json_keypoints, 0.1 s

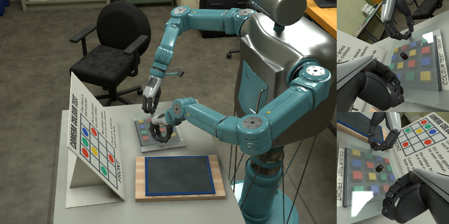R 495 -156 54, -1 0 -100, 77 64 -1, 17, tips 15 30 124, 24 61 125, 6 63 125. L 509 31 54, 0 0 -100, -60 80 0, 17, tips 15 -30 124, 24 -62 125, 6 -63 126. Base. Camera 837 1112 1024, -25 -76 -60, -95 30 2
{"right": {"points": [495.3, -155.6, 174.2, 480.2, -168.0, 54.4, 509.0, -144.1, 54.1], "thumb": [14.7, 29.6, 124.0], "index": [23.7, 61.3, 125.4], "middle": [6.2, 62.8, 125.3]}, "left": {"points": [509.1, 30.6, 173.7, 498.0, 45.8, 53.7, 520.5, 16.2, 53.6], "thumb": [15.2, -30.3, 124.4], "index": [24.3, -62.2, 125.3], "middle": [6.0, -62.8, 126.1]}, "base": [0.0, 0.0, 0.000]}

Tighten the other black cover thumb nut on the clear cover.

{"right": {"points": [495.0, -156.7, 174.2, 483.4, -160.9, 54.3, 504.9, -153.0, 54.1], "thumb": [16.5, 41.5, 120.9], "index": [22.5, 54.9, 123.7], "middle": [6.2, 54.7, 122.2]}, "left": {"points": [509.8, 29.9, 172.6, 505.8, 41.6, 52.7, 512.8, 20.2, 52.5], "thumb": [15.5, -44.7, 120.4], "index": [23.4, -56.8, 123.8], "middle": [5.8, -53.6, 122.8]}, "base": [-0.1, 0.2, 0.000]}
